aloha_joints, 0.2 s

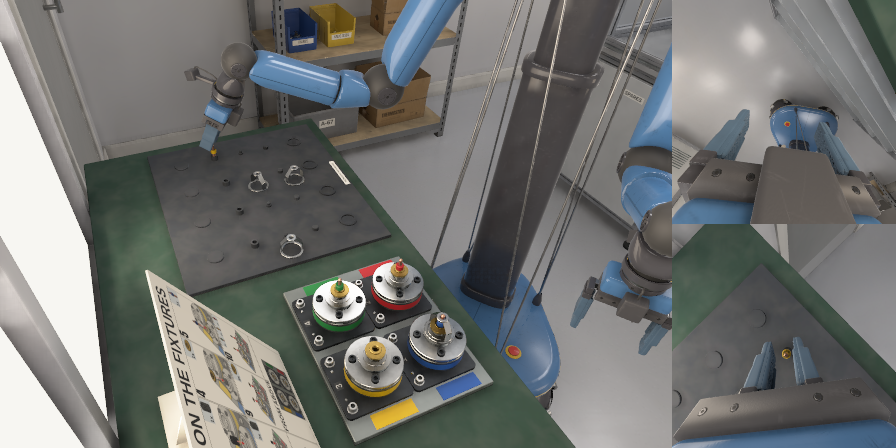R joints 53 18 92 -7 -85 -164, 391 -669 63, 15 -40 -90, -94 -35 0, 27. L joints 4 9 105 0 -114 -4, 477 240 46, 0 0 -100, 0 -100 0, 94. Torso joints 725. Base. Camera 1133 81 704, -66 -36 -66, -49 87 2
[0.062, 0.153, 1.832, 0.000, -1.985, -0.062, 1.00, 0.920, 0.311, 1.599, -0.123, -1.487, -2.865, 0.29, 0.725, 0.000, 0.000, 0.000]

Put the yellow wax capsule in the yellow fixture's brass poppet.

[0.063, 0.152, 1.832, 0.000, -1.985, -0.063, 1.00, 0.920, 0.303, 1.571, -0.123, -1.450, -2.860, 0.29, 0.725, 0.000, 0.000, 0.000]
